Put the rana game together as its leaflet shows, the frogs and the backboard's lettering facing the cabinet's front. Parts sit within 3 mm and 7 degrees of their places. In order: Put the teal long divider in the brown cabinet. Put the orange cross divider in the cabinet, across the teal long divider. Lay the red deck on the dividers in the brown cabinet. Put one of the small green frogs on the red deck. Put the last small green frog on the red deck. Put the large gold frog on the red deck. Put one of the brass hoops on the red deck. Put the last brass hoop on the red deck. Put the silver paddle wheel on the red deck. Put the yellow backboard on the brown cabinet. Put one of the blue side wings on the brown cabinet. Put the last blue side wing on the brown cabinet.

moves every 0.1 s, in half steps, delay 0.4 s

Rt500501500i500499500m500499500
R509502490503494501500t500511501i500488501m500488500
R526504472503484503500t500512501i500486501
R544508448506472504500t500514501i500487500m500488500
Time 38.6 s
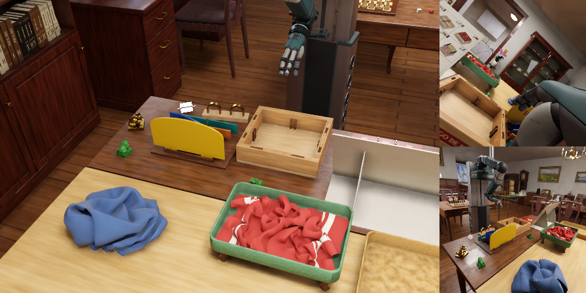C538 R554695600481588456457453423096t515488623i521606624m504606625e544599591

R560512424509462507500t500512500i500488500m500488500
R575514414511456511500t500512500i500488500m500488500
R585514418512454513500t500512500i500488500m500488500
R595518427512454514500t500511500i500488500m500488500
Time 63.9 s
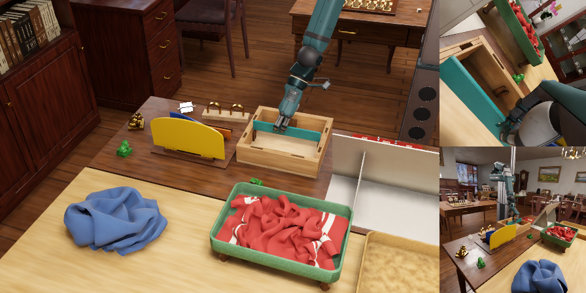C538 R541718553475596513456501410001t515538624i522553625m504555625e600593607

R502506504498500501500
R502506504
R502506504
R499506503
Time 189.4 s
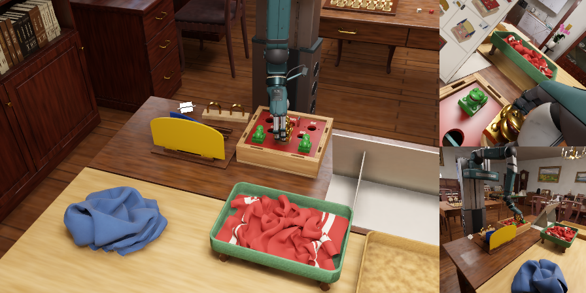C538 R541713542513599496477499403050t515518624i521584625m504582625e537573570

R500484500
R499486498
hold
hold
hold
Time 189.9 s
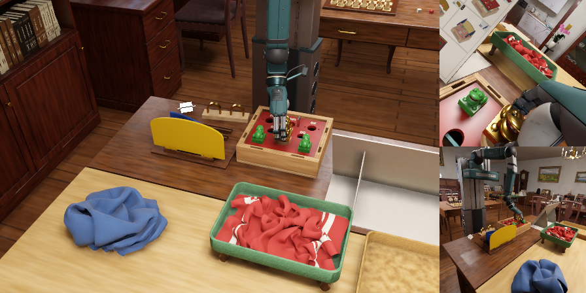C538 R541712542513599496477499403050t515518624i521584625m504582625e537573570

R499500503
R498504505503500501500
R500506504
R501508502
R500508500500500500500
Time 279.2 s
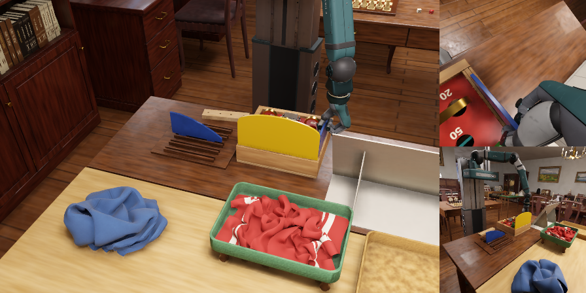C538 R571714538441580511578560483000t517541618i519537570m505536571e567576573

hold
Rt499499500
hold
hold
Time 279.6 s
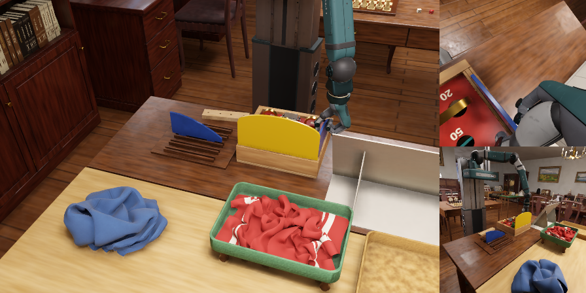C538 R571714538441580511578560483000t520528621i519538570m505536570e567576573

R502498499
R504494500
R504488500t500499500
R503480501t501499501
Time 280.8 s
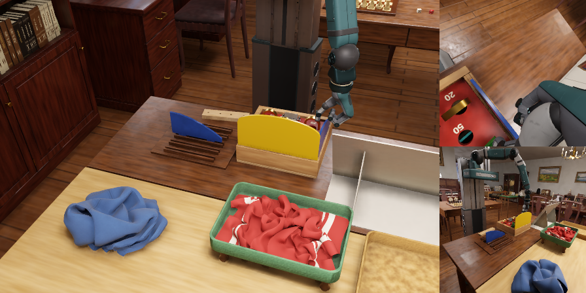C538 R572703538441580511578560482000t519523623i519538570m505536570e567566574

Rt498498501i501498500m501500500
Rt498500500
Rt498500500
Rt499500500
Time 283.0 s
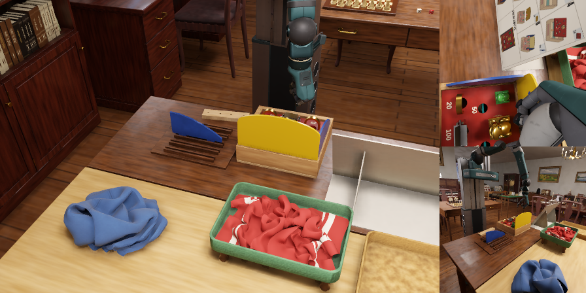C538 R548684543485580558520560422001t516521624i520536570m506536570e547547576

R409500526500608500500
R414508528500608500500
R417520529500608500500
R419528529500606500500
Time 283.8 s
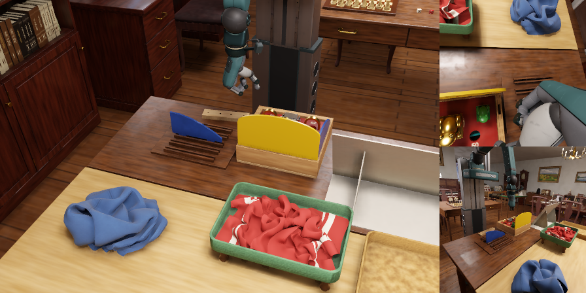C538 R514683551558580515423560479001t516521624i520536570m506536570e517541583

R432536523500600500500
R429536522500598500500
R429536522500598500500
R431534521500596500500
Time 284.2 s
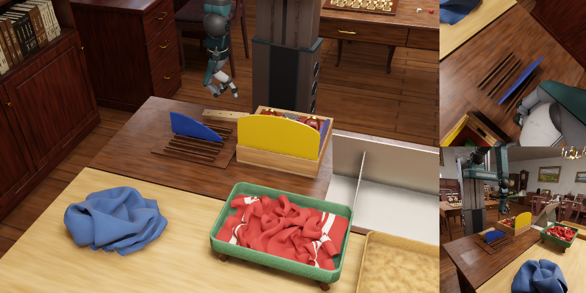C538 R498691555553580472429560537001t516521624i520536570m506536570e506546585

R433538521500592500500
R438544518500584500500
R452548515500564500500
R470544510500542500500
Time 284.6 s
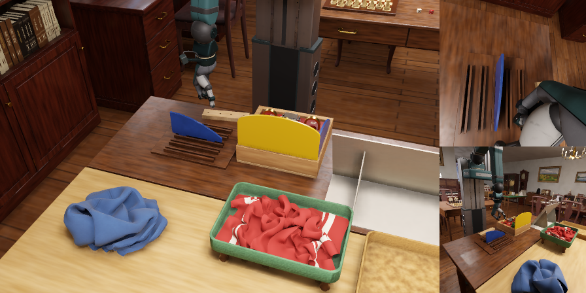C538 R482698559522580444470560574001t516521624i520536570m506536570e497553588

R485528506500520500500
hold
hold
R500498500500500500500
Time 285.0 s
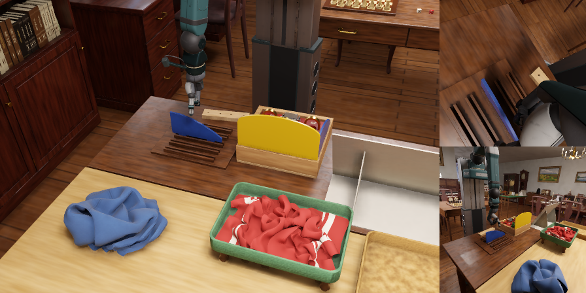C538 R469707563491580441512560579001t516521624i520536570m506536570e490562589

R500502500
R498512505
R499524509500502500500
R499534509
R500538504
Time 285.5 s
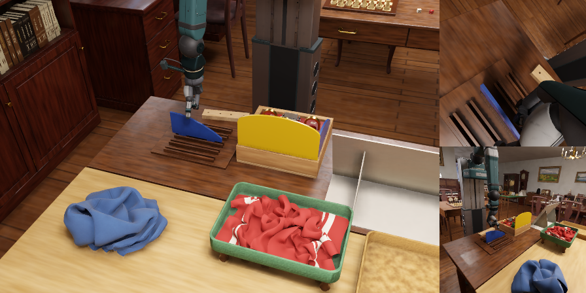C538 R468709563488580441516560578001t516521624i520536570m506536570e489565590

R500538500
R499534498
R499532498
R499530498
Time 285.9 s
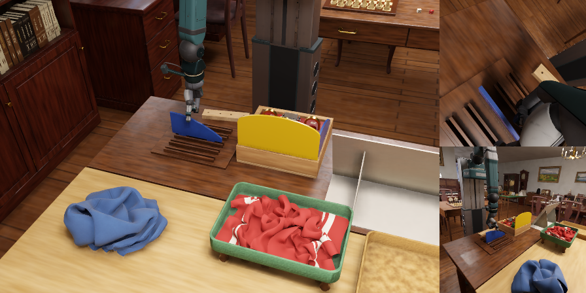C538 R468715564488580441517560578001t516521624i520536570m506536570e488569590

R499518498
hold
hold
hold
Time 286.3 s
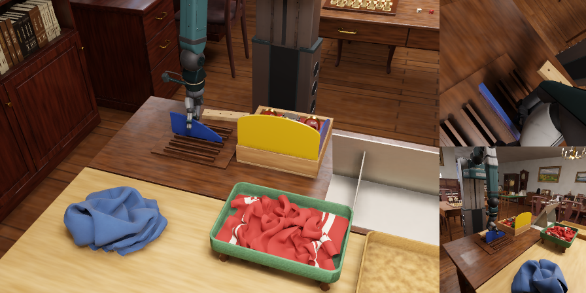C538 R468722564488580441517560578001t516521624i520536570m506536570e488577589

Rt500506500
Rt500513500
Rt501516498
Rt502519495
Rt503518494
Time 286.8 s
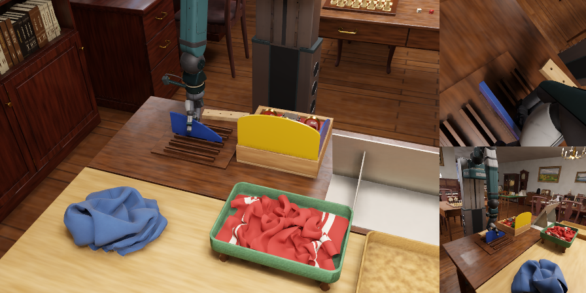C538 R468724564487580441517560578000t516521624i520536570m506536570e488579589

Rt504518492i499501500
Rt504517492i499500500
Rt502516492
Rt500515494
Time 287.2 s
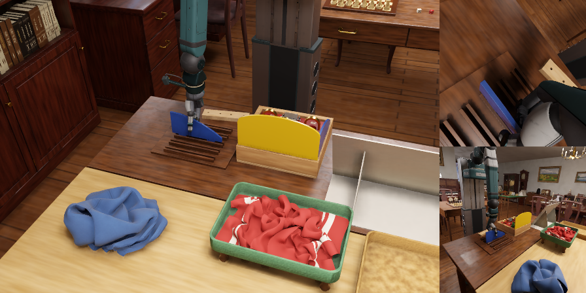C538 R468723564487580441517560578000t517538621i520536570m506536570e488579589

Rt497515494m500499501
hold
hold
R501484502
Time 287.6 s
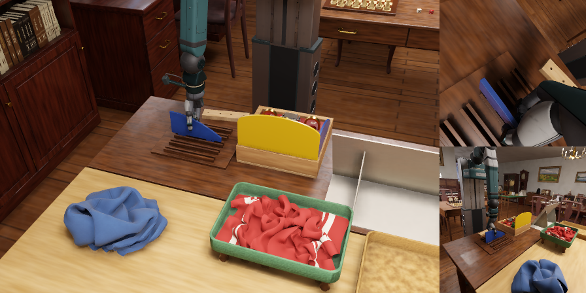C538 R468723564487580441517560578000t518544618i520537570m506537570e488579589

R501464502
R500452500
R500456500
R500472500t499511495
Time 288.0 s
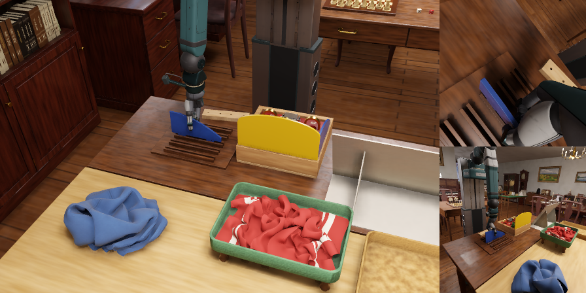C538 R468723564487580441517560578000t517544619i519538571m506537571e488579589

hold
hold
hold
R517490500500482500500i500499500
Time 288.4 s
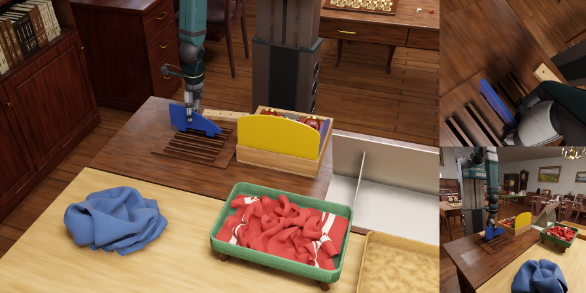C538 R468714564487580441517560578000t517544619i519538571m506537571e488571589

R538480498498462501500
R561468495498438501500
R577462493500422500500
R591464491500410500500
R599470488500404500500
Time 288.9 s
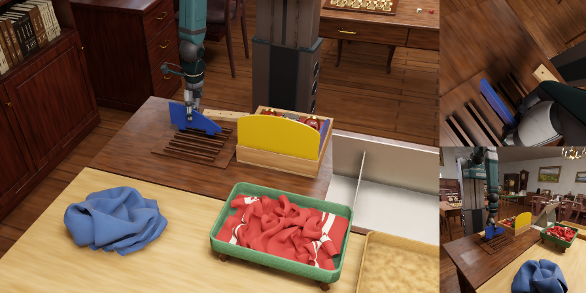C538 R469713564490580441514560579000t517544619i519538571m506537571e489569589

R604478484500400500500
R605486481500400500500
R599496479500404500500
R586504478498412501500
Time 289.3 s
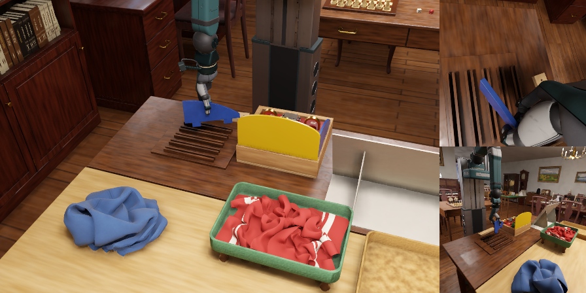C538 R485706563520580443472561575000t517544619i520538571m506537571e496560586

R559518485498438501500
R532526494500466500500
R511520500500488500500
R502508499
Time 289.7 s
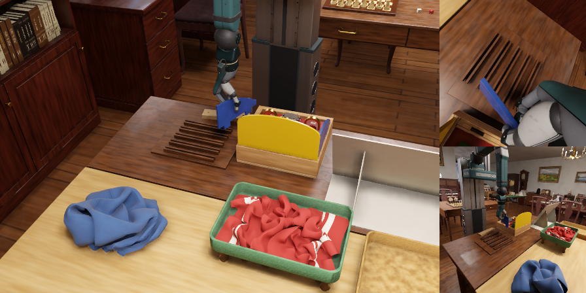C538 R508703560552580470431560539000t517544619i520538571m506537571e508557580

hold
hold
hold
R499502503
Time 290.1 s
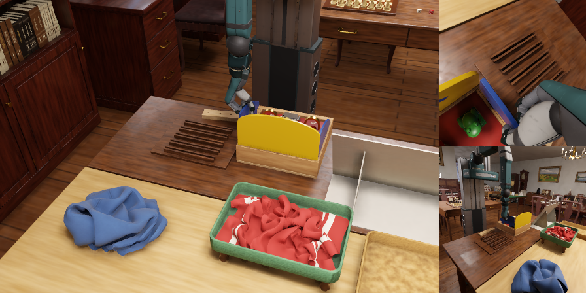C538 R516707558559580487422560516000t517544619i520538571m506537571e514561577

R501504502
R501506502
R498508501
R498510501
R498510501
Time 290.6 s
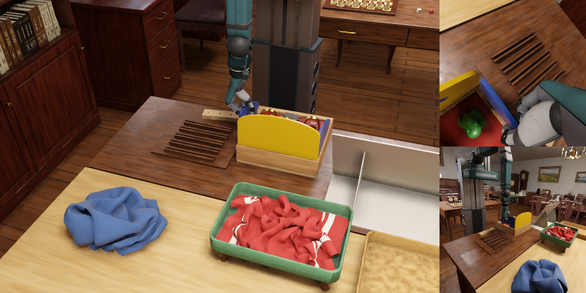C538 R516708558559580486422560516000t517544619i520538571m506537571e514561577

R499510498
R499510498
R500510500
R498510501
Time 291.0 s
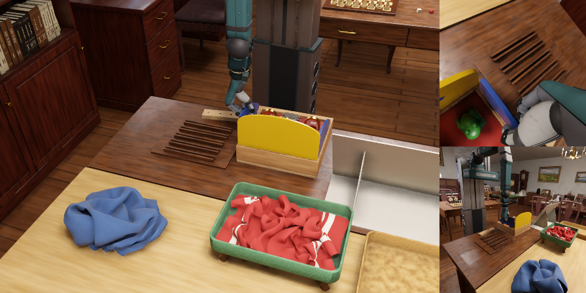C538 R516709559559580486422560516000t517544619i520538571m506537571e513562576

R498510501
R500508500
R500506500
hold
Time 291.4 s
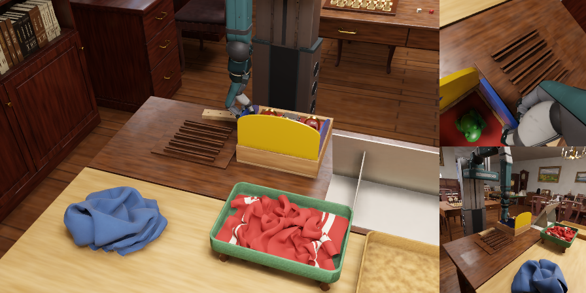C538 R516711558559580486422560516000t517544619i520538571m506537571e513565576

R500500500
hold
hold
hold
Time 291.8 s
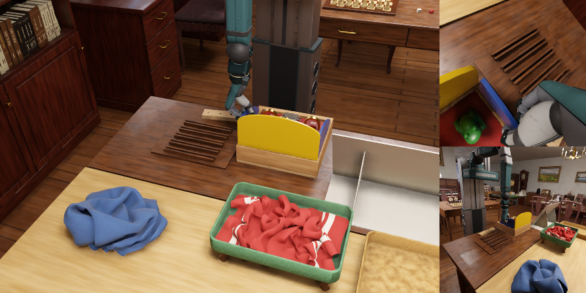C538 R516713558558580486422560516000t517544619i519538571m506536571e513566576

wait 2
Rt500498499i500500501m500500501
Rt501493499
Rt503493501
Rt504492501
Rt501491501i500500499m500500499
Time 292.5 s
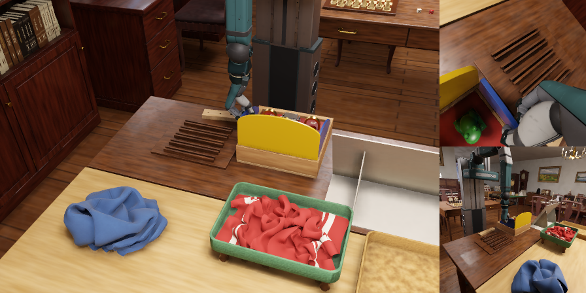C538 R516713558559580486422560516000t517544619i520538571m505537571e513566576

Rt499491501
Rt498491501
Rt498495501
hold
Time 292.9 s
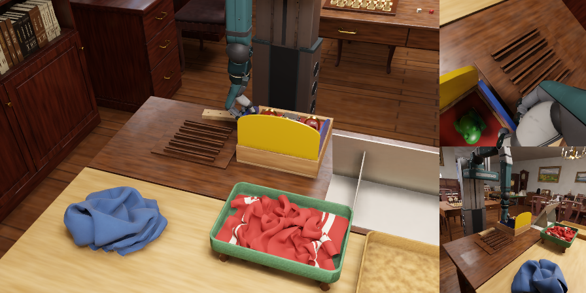C538 R516713558559580486422560516000t520535620i520538572m505537572e513566576

hold
R498498501
R496496502
R495490504t500499500
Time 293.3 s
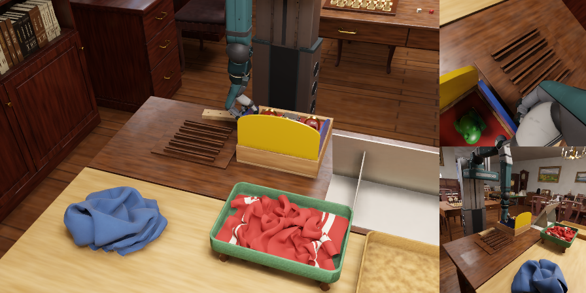C538 R516713558559580486422560516000t518526621i520538571m505537571e513566576

R495482504t501499501
R499462503t501499501
R503446501t501499501
R503440501t500499501
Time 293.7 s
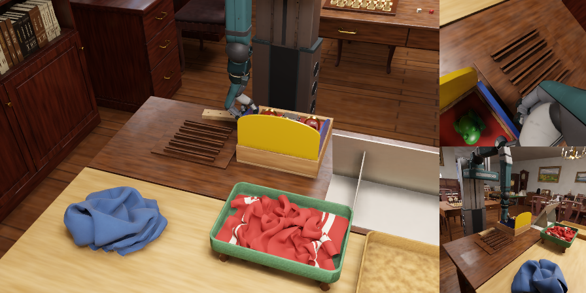C538 R516712559559580486422560516000t518525621i520538571m505537571e513565576

R501444502500502500500t500499501
R501466502
R500488500500500500500t500499500
Rt500499500
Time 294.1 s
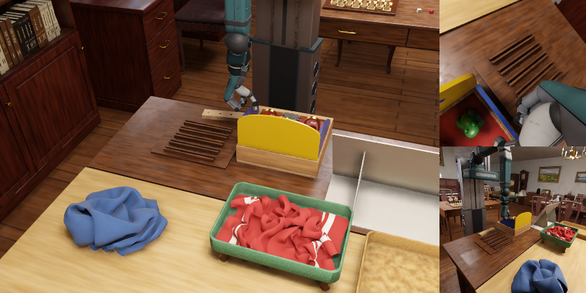C538 R516704559558580486422560516000t518524622i520538571m505537571e513559577

hold
R499498503t498489502i500499515m500503520
R490492519500504500500t498486501i502519544m499540552
R478484537500510500500t498488501i503546551m499542548
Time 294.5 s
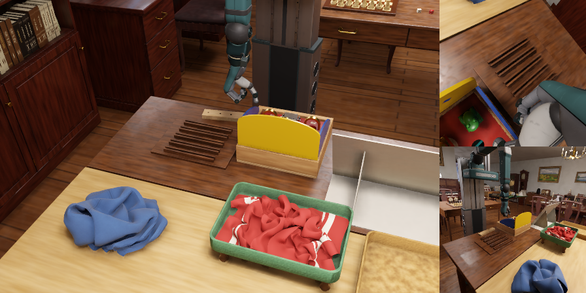C538 R516698559558580486422560516000t518523623i520538571m505537571e514551579

R465478557500518500500i502542533
R453472571500522500500i500530510m500519505
R452468580500524500500i499511501m500511502
R456466578500524500500t499500500
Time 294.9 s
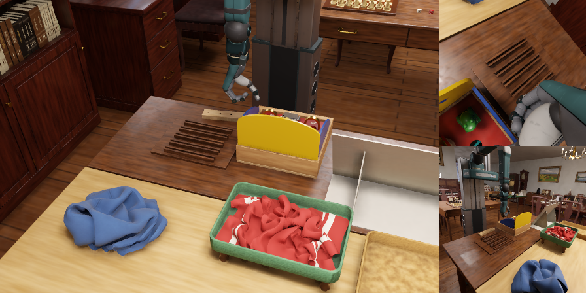C538 R514697562558580484422560518022t517512624i521545604m505554612e513551580

R465474564500520500500
R475484545502516499500
R486492523
hold
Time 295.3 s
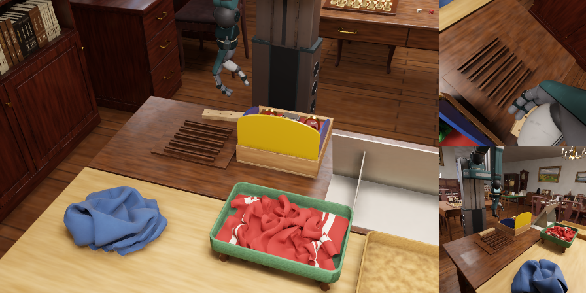C538 R505691576555580475426560530061t516508625i521584625m504584625e504544587

R498500501500500500500
hold
hold
hold
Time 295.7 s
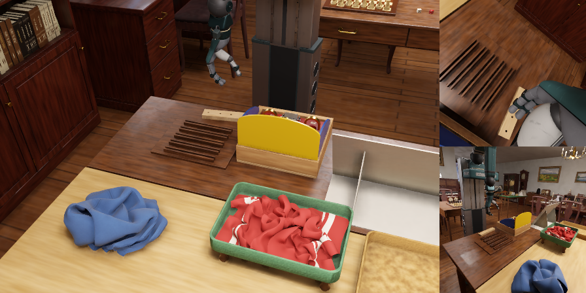C538 R501687584552580471429560537062t515508625i521585625m504586625e497540594

hold
hold
hold
hold
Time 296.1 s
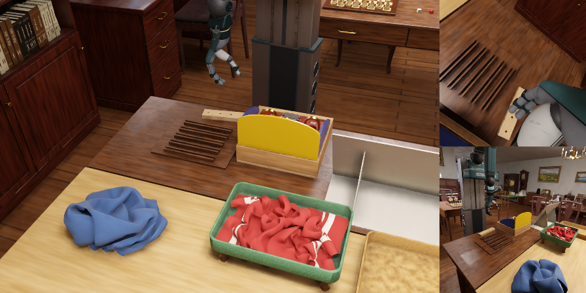C538 R501688584552580471429560537062t515508625i521585625m504586625e497540594

hold
hold
hold
hold
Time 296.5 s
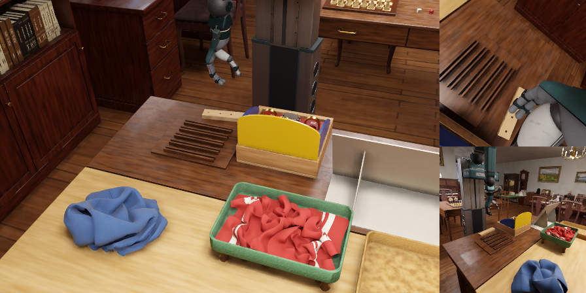C538 R501688584552580471429560537062t515508625i521585625m504586625e497540594

done
